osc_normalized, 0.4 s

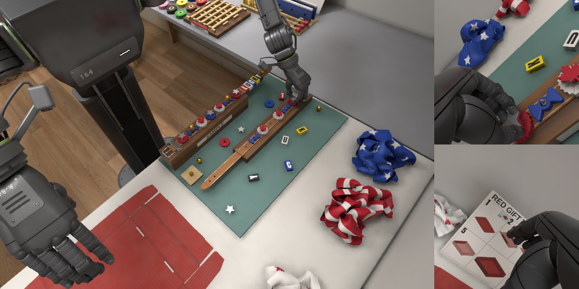R 571 -220 401, 0 0 -100, 100 0 0, 81, tips 13 -10 103, 18 89 104, 3 89 105, -11 90 102, -24 88 86. L 452 420 60, 0 0 -100, -100 -4 0, 7, tips 13 -28 104, 20 -48 105, 6 -48 104, -8 -36 48, -18 -35 43. Base. Camera 772 -135 723, -46 31 -83, 67 74 -9

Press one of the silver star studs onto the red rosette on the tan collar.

[0.000, 0.000, 0.000, 0.000, 0.000, 0.000, -1.00, 0.000, 0.000, 0.000, 0.000, 0.000, 0.000, 0.000, 0.000, 0.000, 0.000, 0.000, 0.000, 0.000, 0.000, 0.000, 0.003, 0.002, 0.033, 0.000, 0.000, 0.000, 1.00, -0.007, 0.051, 0.019, 0.003, -0.028, 0.010, -0.001, -0.029, 0.014, 0.000, 0.000, 0.000, 0.000, 0.000, 0.000, 0.000, 0.000, 0.000]
